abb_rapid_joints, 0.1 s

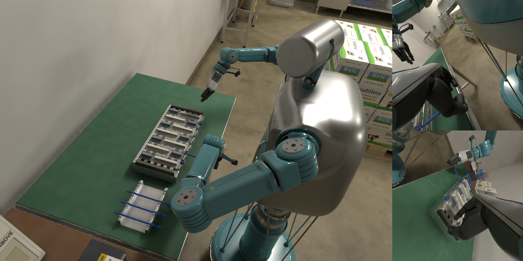R joints 37 72 -35 119 94 -55 -66, 441 -268 124, 42 0 -91, 0 100 0, 11, tips 16 29 124, 15 65 126, 6 44 74. L joints 70 38 -95 129 58 -50 3, 288 22 31, 0 0 -100, -1 100 0, 12, tips 17 -28 106, 17 -65 108, 6 -44 74. Torso joints 315. Base. Camera 208 812 911, 17 -72 -67, -95 -30 8
T_ROB_R: MoveAbsJ [37.2,72.4,-35.0,119.1,94.4,-54.5,-66.1], vmax, fine, tool0;
T_ROB_R: g_MoveTo 10.7;
T_ROB_R: Set_thumb [15.5,28.7,124.2];
T_ROB_R: Set_index [15.4,65.0,125.6];
T_ROB_R: Set_middle [6.4,43.9,73.7];
T_ROB_L: MoveAbsJ [69.9,38.2,-95.0,128.6,58.0,-49.6,3.3], vmax, fine, tool0;
T_ROB_L: g_MoveTo 11.7;
T_ROB_L: Set_thumb [17.1,-27.8,106.4];
T_ROB_L: Set_index [17.5,-65.3,107.5];
T_ROB_L: Set_middle [6.4,-43.7,74.0];
Set_torso [314.9];
Set_base [0.0,0.0,0.0];

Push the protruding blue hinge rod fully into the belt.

T_ROB_R: g_MoveTo 10.9;
T_ROB_R: Set_thumb [14.8,28.5,124.2];
T_ROB_R: Set_index [14.8,65.1,124.9];
T_ROB_R: Set_middle [6.3,44.1,73.1];
T_ROB_L: MoveAbsJ [71.2,37.9,-94.4,126.1,58.8,-48.9,0.8], vmax, fine, tool0;
T_ROB_L: g_MoveTo 9.1;
T_ROB_L: Set_thumb [17.1,-29.8,105.4];
T_ROB_L: Set_index [17.4,-63.3,106.6];
T_ROB_L: Set_middle [6.3,-43.7,73.0];
Set_base [0.1,-0.3,0.0];
